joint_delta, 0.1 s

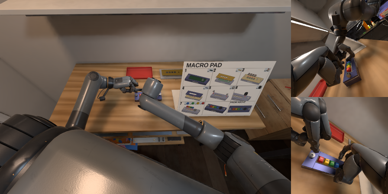R joints 42 9 -69 94 7 -84 72, 497 143 39, 0 0 -100, 98 18 0, 16, tips 17 24 107, 26 69 109, 6 44 75, -13 40 66. L joints -12 20 15 118 89 -74 -63, 466 230 69, 31 -50 -81, -42 69 -59, 0, tips 23 -43 81, 23 -46 123, 6 -44 75, -13 -41 67. Torso joints 633. Head 22 56. Camera 116 27 595, 52 21 -83, 37 -93 0

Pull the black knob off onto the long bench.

R503504489493502512510499t500501500i500500500m500500500r500500500 L500500500501500500501500t500499500i500500500m500500500r500500500
